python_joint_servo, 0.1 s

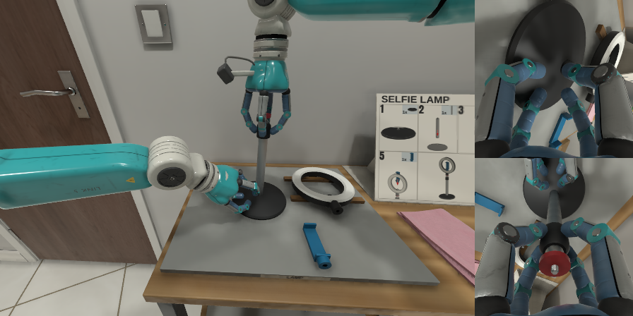R joints 82 20 -64 68 80 -95 77, 516 -36 215, 0 0 -100, 97 -26 0, 24, tips 0 -18 123, 19 0 124, 0 19 123, -18 0 123. L joints 45 28 -65 91 -142 37 62, 494 -4 50, 43 -61 -66, 85 2 53, 28, tips 0 21 123, 21 0 123, 0 -21 123, -21 0 123. Torso joints 470. Base. Head 3 29. Camera 167 4 331, 88 4 -48, 5 -100 0
right.servo_j([1.437, 0.351, -1.111, 1.188, 1.393, -1.661, 1.345])
right.gripper.move(0.024)
right.move_thumb(0.000, -0.018, 0.123)
right.move_index(0.019, 0.000, 0.124)
right.move_middle(0.000, 0.019, 0.123)
right.move_ring(-0.018, 0.000, 0.123)
left.servo_j([0.778, 0.494, -1.129, 1.584, -2.474, 0.651, 1.084])
left.gripper.move(0.028)
left.move_thumb(0.000, 0.021, 0.123)
left.move_index(0.021, 0.000, 0.123)
left.move_middle(0.000, -0.021, 0.123)
left.move_ring(-0.021, 0.000, 0.123)
torso.move(0.470)
base.move(0.000, 0.000, 0.000)
head.move(0.048, 0.498)

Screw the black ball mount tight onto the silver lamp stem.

right.servo_j([1.424, 0.340, -1.082, 1.182, 1.368, -1.676, 1.864])
right.gripper.move(0.009)
right.move_thumb(0.000, -0.006, 0.117)
right.move_index(0.001, -0.001, 0.116)
right.move_middle(0.001, 0.003, 0.115)
right.move_ring(-0.003, -0.001, 0.116)
left.servo_j([0.775, 0.487, -1.136, 1.565, -2.474, 0.643, 1.078])
left.gripper.move(0.037)
left.move_index(0.023, 0.000, 0.124)
left.move_middle(0.000, -0.030, 0.126)
head.move(0.046, 0.498)
